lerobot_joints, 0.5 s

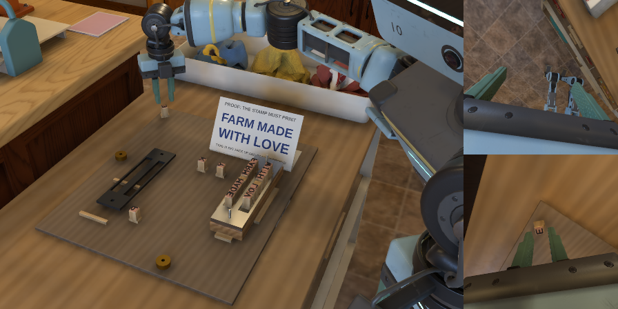R joints 139 66 -116 49 -77 85 64, 521 -673 68, -1 0 -100, -99 -12 1, 25. L joints 161 59 -86 108 120 -115 57, 415 307 329, 0 0 -100, 0 -100 0, 110. Torso joints 280. Base. Camera 630 496 737, -20 -78 -59, -97 23 2
{"right_j1.pos": 138.9, "right_j2.pos": 66.2, "right_j3.pos": -115.6, "right_j4.pos": 49.1, "right_j5.pos": -77.3, "right_j6.pos": 84.5, "right_j7.pos": 64.2, "right_grip.pos": 23, "left_j1.pos": 160.6, "left_j2.pos": 58.7, "left_j3.pos": -86.4, "left_j4.pos": 108.1, "left_j5.pos": 120.4, "left_j6.pos": -115.3, "left_j7.pos": 57.1, "left_grip.pos": 100, "t1.pos": 279.9, "forward.pos": 0.0, "left.pos": 0.0, "turn_left.pos": 0.0}

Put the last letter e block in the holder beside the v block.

{"right_j1.pos": 137.6, "right_j2.pos": 65.4, "right_j3.pos": -115.4, "right_j4.pos": 47.1, "right_j5.pos": -76.6, "right_j6.pos": 83.4, "right_j7.pos": 64.2, "right_grip.pos": 23, "left_j1.pos": 160.5, "left_j2.pos": 58.7, "left_j3.pos": -86.4, "left_j4.pos": 108.1, "left_j5.pos": 120.5, "left_j6.pos": -115.3, "left_j7.pos": 57.1, "left_grip.pos": 100, "t1.pos": 280.0, "forward.pos": -0.1, "left.pos": 0.0, "turn_left.pos": 0.0}
